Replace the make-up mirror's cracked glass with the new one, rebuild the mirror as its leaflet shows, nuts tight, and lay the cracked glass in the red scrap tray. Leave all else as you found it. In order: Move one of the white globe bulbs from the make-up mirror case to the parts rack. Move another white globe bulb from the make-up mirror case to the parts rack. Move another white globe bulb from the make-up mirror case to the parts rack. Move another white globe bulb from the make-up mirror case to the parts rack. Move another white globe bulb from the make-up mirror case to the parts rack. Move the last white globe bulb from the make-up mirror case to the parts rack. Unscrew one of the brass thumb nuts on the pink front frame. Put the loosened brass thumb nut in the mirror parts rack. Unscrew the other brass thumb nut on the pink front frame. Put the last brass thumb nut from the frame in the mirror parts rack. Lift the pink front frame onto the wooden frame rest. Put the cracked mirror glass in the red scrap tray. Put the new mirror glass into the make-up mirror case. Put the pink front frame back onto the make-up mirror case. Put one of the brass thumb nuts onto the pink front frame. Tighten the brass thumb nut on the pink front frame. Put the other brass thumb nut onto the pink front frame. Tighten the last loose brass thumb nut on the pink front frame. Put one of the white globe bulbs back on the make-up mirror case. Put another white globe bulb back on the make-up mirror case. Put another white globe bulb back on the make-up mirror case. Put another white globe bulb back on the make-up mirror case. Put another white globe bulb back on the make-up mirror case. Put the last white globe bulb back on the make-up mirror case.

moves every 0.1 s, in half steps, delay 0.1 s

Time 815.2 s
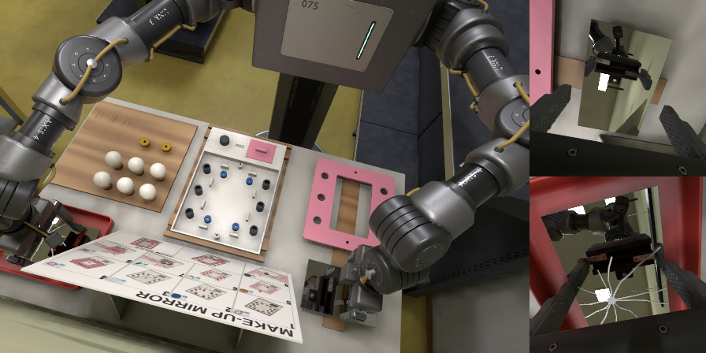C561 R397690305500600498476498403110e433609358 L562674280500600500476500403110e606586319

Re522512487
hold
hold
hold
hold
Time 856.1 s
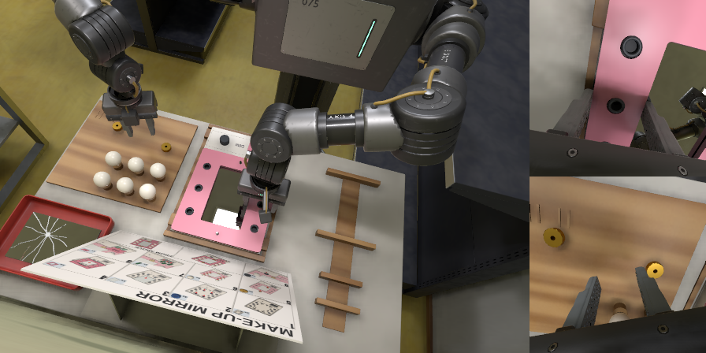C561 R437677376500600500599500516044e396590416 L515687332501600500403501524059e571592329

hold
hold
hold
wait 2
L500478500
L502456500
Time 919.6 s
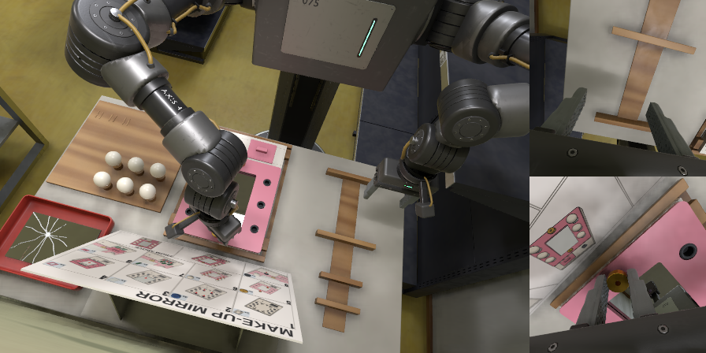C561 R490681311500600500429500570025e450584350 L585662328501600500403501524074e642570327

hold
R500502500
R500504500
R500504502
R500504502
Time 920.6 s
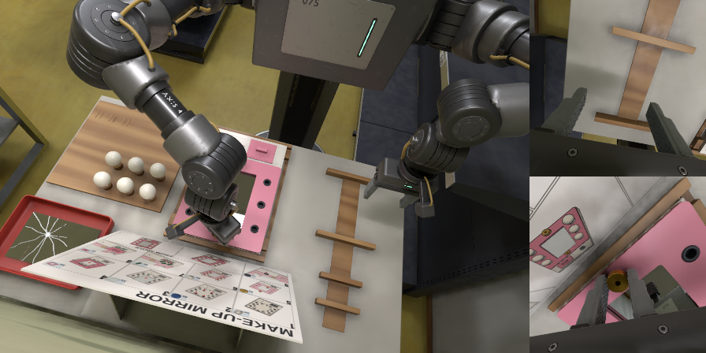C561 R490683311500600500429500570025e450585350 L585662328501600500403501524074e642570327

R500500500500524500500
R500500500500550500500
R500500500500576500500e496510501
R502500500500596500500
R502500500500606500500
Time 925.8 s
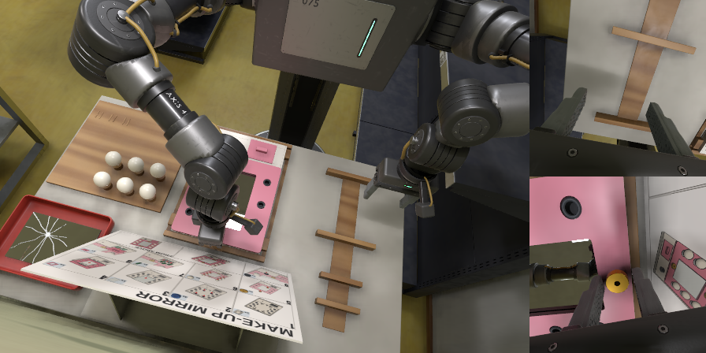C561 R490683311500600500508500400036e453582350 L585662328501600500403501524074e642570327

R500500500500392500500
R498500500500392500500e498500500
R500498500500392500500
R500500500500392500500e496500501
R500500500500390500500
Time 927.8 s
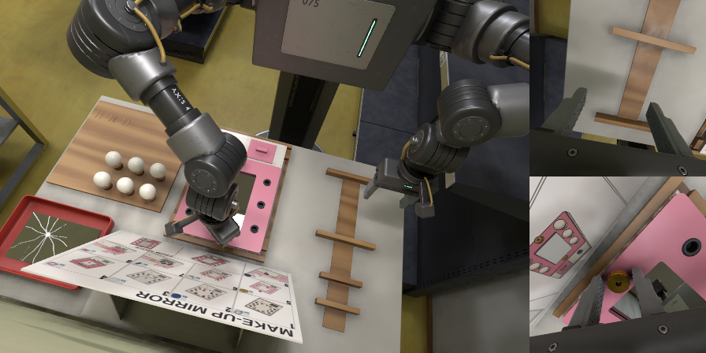C561 R490684311500600500430500571036e455579350 L585662328501600500403501524074e642570327

hold
hold
R500498500500500500464
hold
R500500500
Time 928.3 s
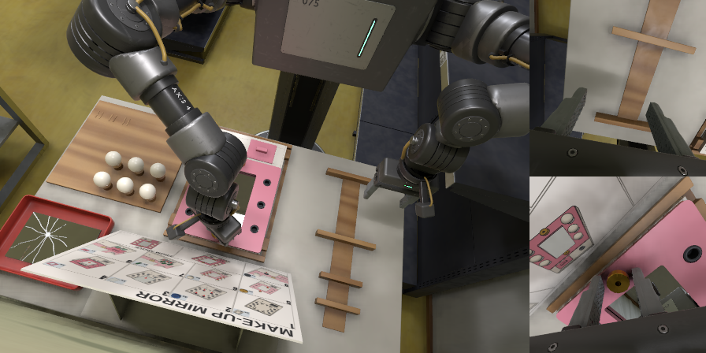C561 R490684311500600500428500570026e455579350 L585662328501600500403501524074e642570327

hold
hold
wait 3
R500500500500524500500
R500500500500550500500
R500500500500576500500
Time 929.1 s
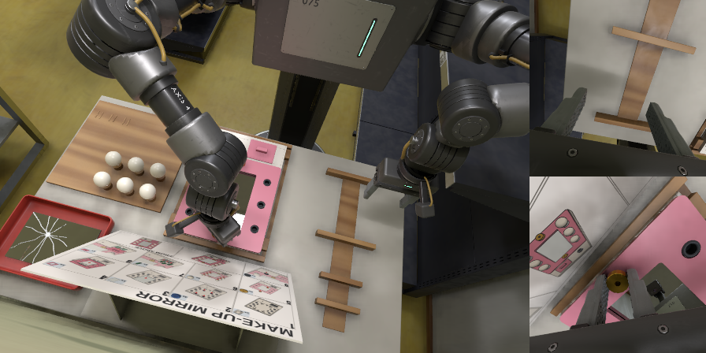C561 R490684311500600500442500582025e454580350 L585662328501600500403501524074e642570327

R500500498500596500500
R500500498500608500500
R500500498500608500500
R500500498500608500500
R500500498500608500500
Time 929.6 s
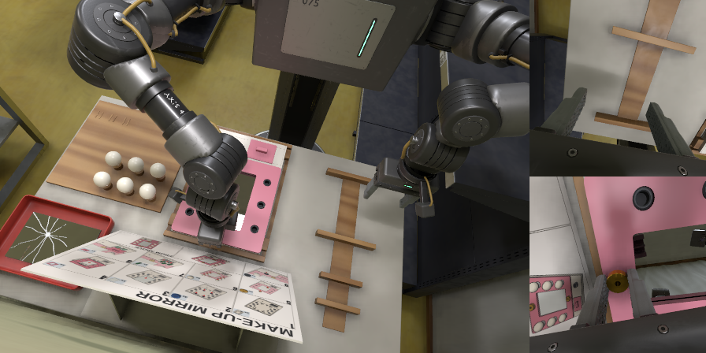C561 R490684311500600500535500594025e450586350 L585662328501600500403501524074e642570327

R500500498500608500500
R500502500500608500500
R500500500500608500500e494516501
R500500500500608500500
R500500498500610500500e502500500
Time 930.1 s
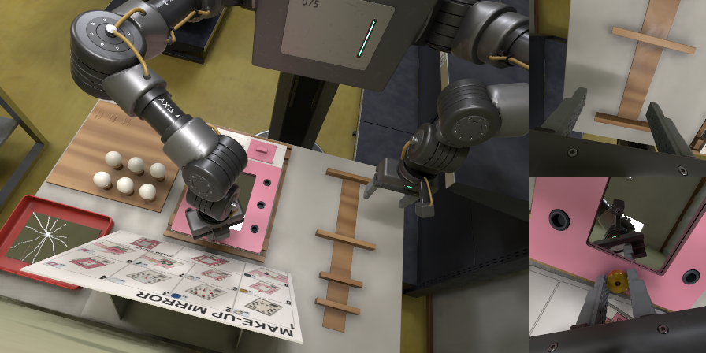C561 R490684311500600500598500520025e448592350 L585662328501600500403501524074e642570327

R500500498500610500500e504494499
R500500498500608500500e504492499
R500500498500608500500
R500500498500608500500e502498500
R500500498500610500500
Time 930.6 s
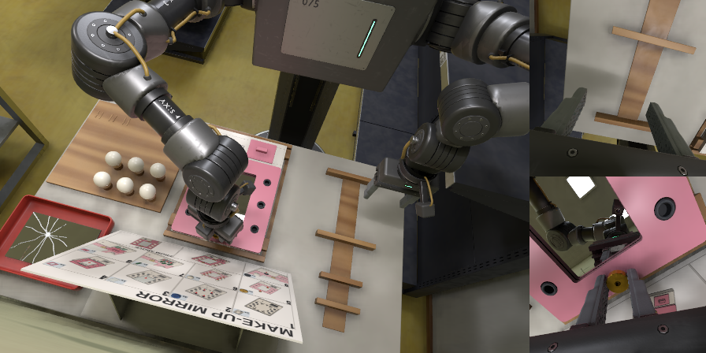C561 R490684312500600500568500426025e449591350 L585662328501600500403501524074e642570327

R500500498500608500500e502496500
R500500500500610500500e502494500
R500500500500608502500e502500500
R500500500500610500500e502498500
R500500500500608500500
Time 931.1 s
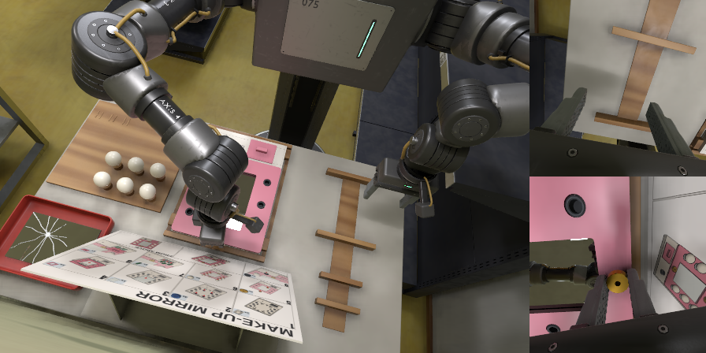C561 R490684312500600500473500404025e449591350 L585662328501600500403501524074e642570327

R500500500500608500500e502498500
R500500500500608500500
R500500500500610500500e502498500
R500500500500608500500e502496500
R500500500500604500500
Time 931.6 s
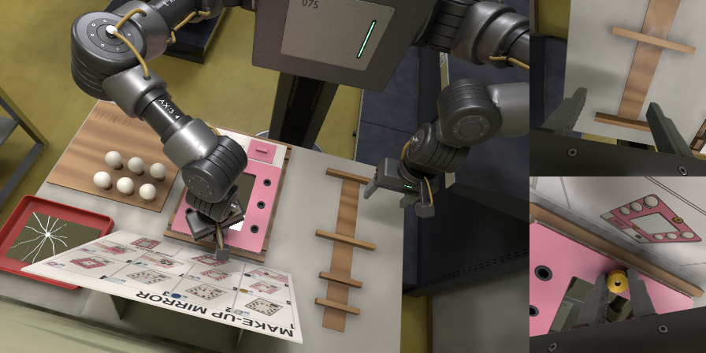C561 R490684312500600500404500474025e449591350 L585662328501600500403501524074e642570327

R500500500500586500500
R500500500500562500500
R500500500500534500500
hold
hold
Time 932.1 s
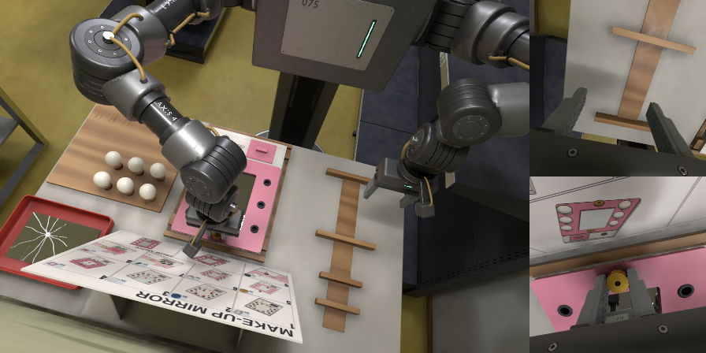C561 R490684312500600500402500522025e448594350 L585662328501600500403501524074e642570327

R500500500500500500514
R500500500500500500511
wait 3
R500500500
hold
hold
R500500500500476500500e504488499
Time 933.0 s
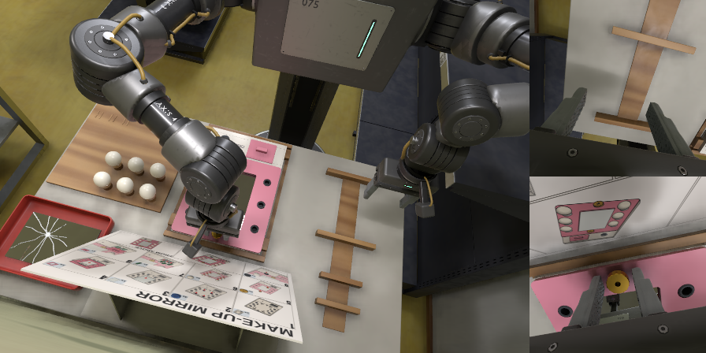C561 R490684311500600500402500522036e448594350 L585662328501600500403501524074e642570327

R500500500500450500500
R500500500500424500500
R500500502500402500500
R500498500500394500500e510474500
R500498500500392500500
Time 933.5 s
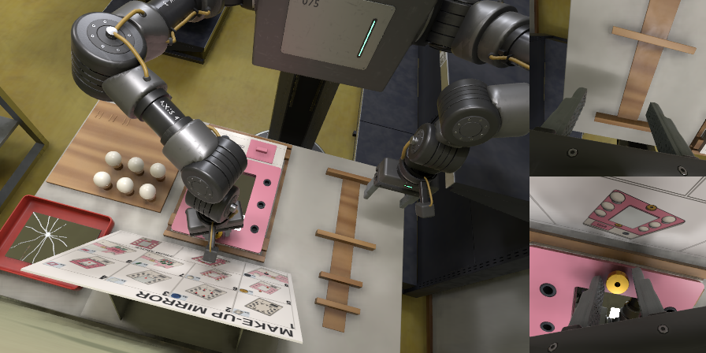C561 R490684311500600500409500459036e450589350 L585662328501600500403501524074e642570327

R500498500500392500500
R500500500500392500500e512476499
R500500500500390500500
R500500500500390500500
R500500500500392500500
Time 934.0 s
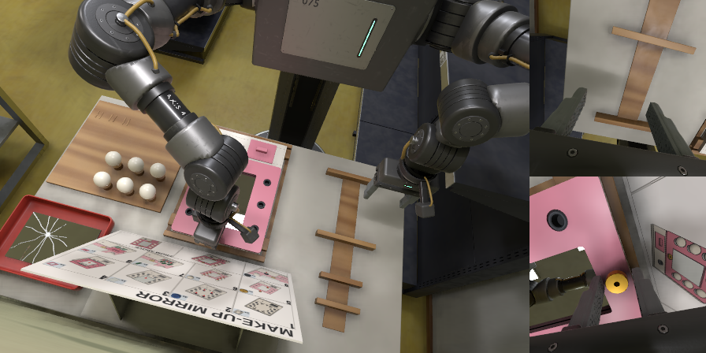C561 R490684311500600500487500401036e453584350 L585662328501600500403501524074e642570327

R500498500500392500500e504490501
R500500502500392500500
R498500502500392500500e497502503
R500498500498392500500
R500500500500392500500e496502501
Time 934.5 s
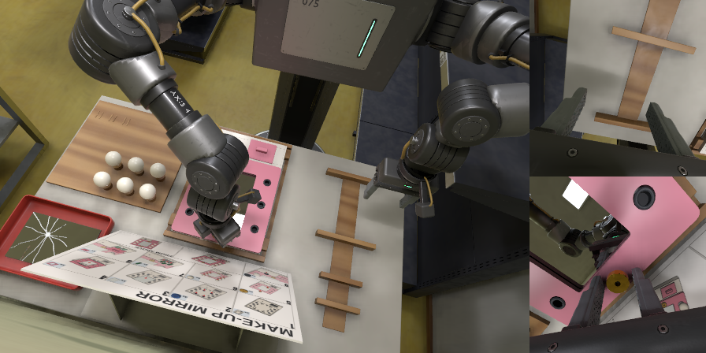C561 R490684312500600500578500437036e454582350 L585662328501600500403501524074e642570327

R500498500500392500500
R500500500500390500500e494502501
R500498498500392500500
R500500500500392500500e496502501
R500500500500392500500
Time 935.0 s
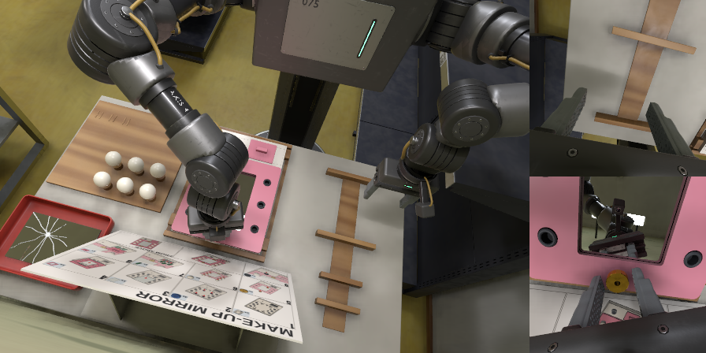C561 R490684311500600500594501534036e453582350 L585662328501600500403501524074e642570327

R500500500500392500500e496502501
R500500500500390500500
R500500500502392500500e496504501
R500500500500390500500
R500500500500392500500e496502501
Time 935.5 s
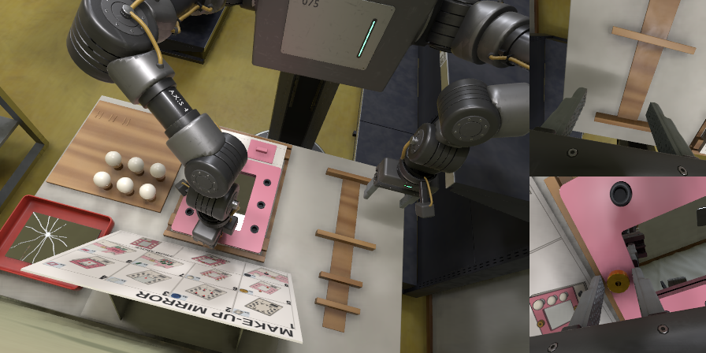C561 R490684311500600500521500598036e453582350 L585662328501600500403501524074e642570327

R500498500500392500500
R498500500500396500500
R500500500500414500500
R502500502500438500500
R502500502500466500500
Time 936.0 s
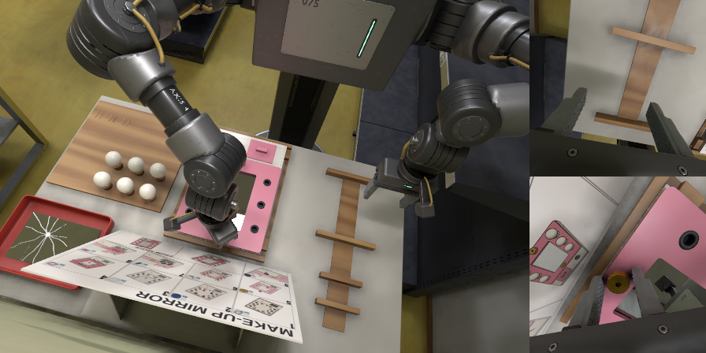C561 R490684311500600500436500577036e455579350 L585662328501600500403501524074e642570327

hold
hold
R498498500500502500464
hold
R500500500
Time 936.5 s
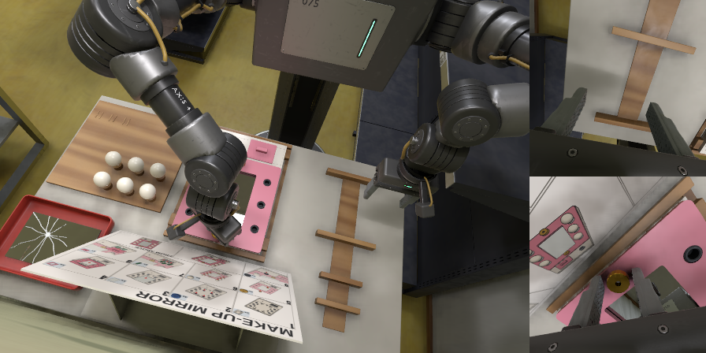C561 R490684311500600500429500570035e455579350 L585662328501600500403501524074e642570327

hold
hold
hold
R500500500500522500500
R500500500500548500500
R500500500500576500500
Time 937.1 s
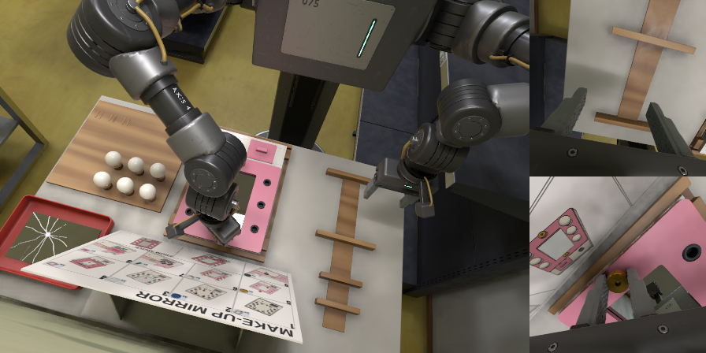C561 R490684311500600500437500578025e454580350 L585662328501600500403501524074e642570327

R502500500500598500500
R502500500500606500500
R502500500500608500500
R502500500500610500500
R502500500500608498500
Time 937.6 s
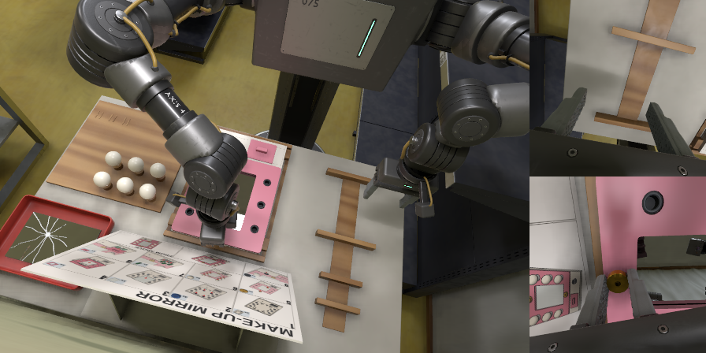C561 R490684311500600500526500597025e451586350 L585662328501600500403501524074e642570327

R502500498500606498500
R502500498500608500500
R502500498500608500500e496516499
R502500498500608500500
R500500498500608500500e500500500
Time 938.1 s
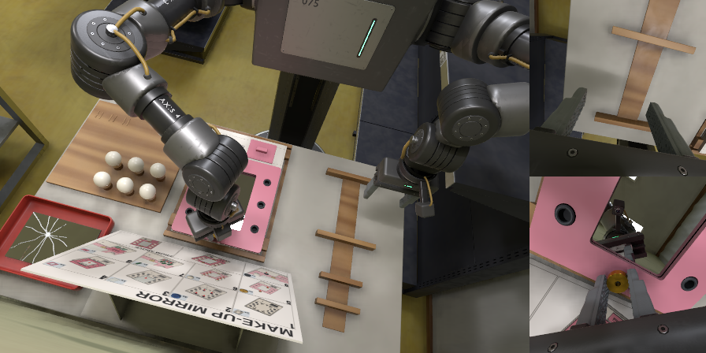C561 R490684312500600500596500529025e449592350 L585662328501600500403501524074e642570327

R500500498498610500500
R500500498498610500500e502496500
R500500498500608500500
R500500498500608500500e502496500
R500500498500608500500e502494500
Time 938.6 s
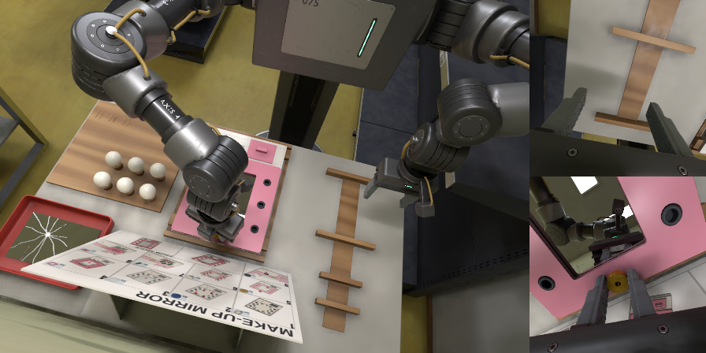C561 R490684312500600500575500433025e449592350 L585662328501600500403501524074e642570327

R500500498500608500500e500500500
R500500498500610500500e502498500
R500500498500610500500
R498500498500610500500e502496500
R498500498500608500500
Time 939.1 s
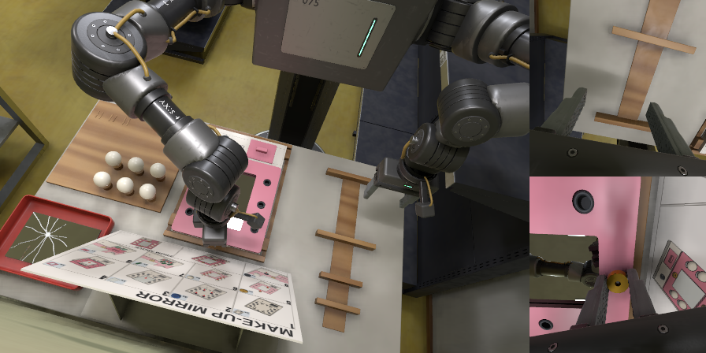C561 R490684312500600500482500402025e449592350 L585662328501600500403501524074e642569327

R498500500500608502500e502496500
R498500500500610502500e504494499
R500500500500610500500e500500500
R500500500500608500500e500498502
R500500500500604500500
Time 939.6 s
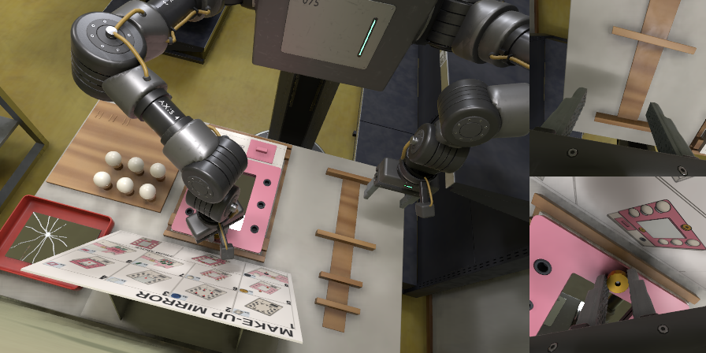C561 R490684311500600500407500464025e449591350 L585662328501600500403501524074e642570327

R500500500500586500500
R500500500500560500500
R500500500500534500500
hold
hold
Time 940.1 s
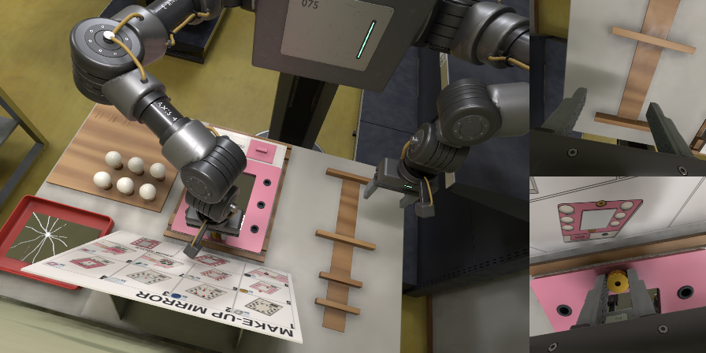C561 R490684311500600500402500522025e448594350 L585662328501600500403501524074e642570327

R500500500500500500514
R500500500500500500511
hold
hold
hold
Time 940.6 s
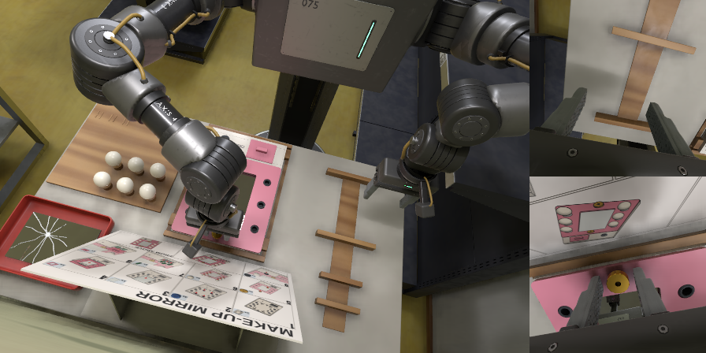C561 R490684311500600500402500522036e448594350 L585662328501600500403501524074e642570327

hold
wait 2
R500500500500476500500e504488499
R500500500500450500500
R500498500500424500500
R500500502500404500500
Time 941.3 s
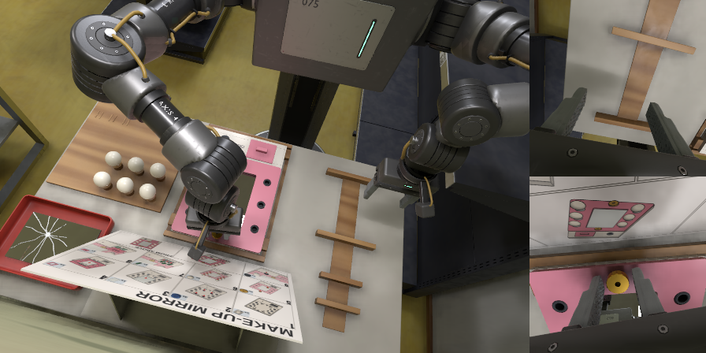C561 R490684311500600500400500496036e449592350 L585662328501600500403501524074e642570327

R502498500500394500500e510476500
R500500500500390500500
R500500500500390500500
R500500500500392500500e512474499
R500498500500392500500
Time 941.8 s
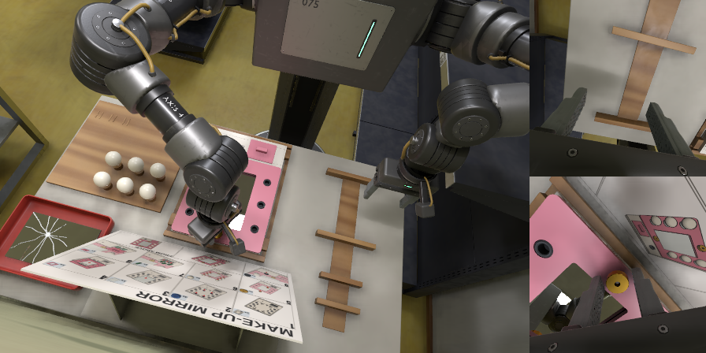C561 R490684311500600500449500414036e452586350 L585662328501600500403501524074e642570327

R500498500500392500500
R500500502500392500500
R500498500500392500500e502492502
R500500500500394500500
R498500500500394500500e497500503
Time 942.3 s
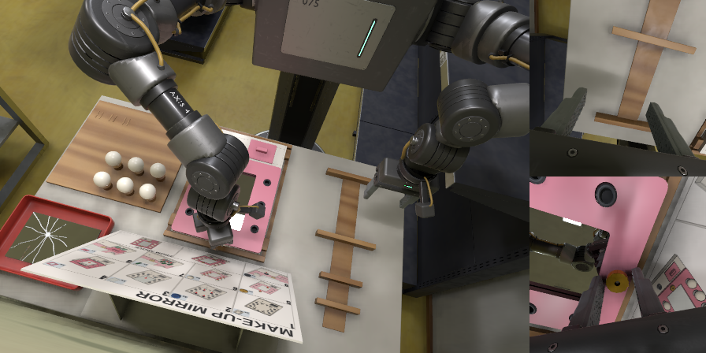C561 R490684311500600500546501411036e454582350 L585662328501600500403501524074e642570327

R500498500500390500500
R500500500500392500500e496502501
R500500500500392498500
R500500500500392498500e494502501
R500500498498390500500
